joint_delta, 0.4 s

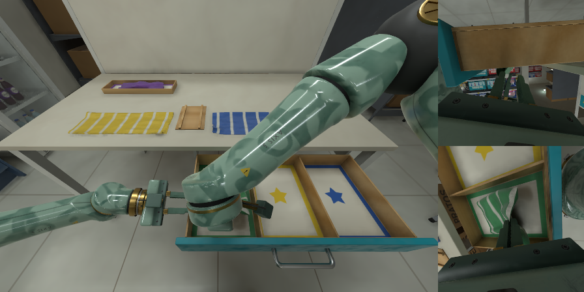R joints 132 0 -116 126 -122 85 11, 401 -16 795, 32 -12 -94, -95 0 -32, 3. L joints 62 64 -81 123 -39 27 -123, 410 76 778, 7 -97 -23, 96 0 29, 26. Torso joints 160. Base. Head 0 46. Camera 234 0 1191, 70 0 -72, 0 -100 0

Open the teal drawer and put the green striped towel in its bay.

R467500476526441479554497 L485556540508522561463500 B500500500
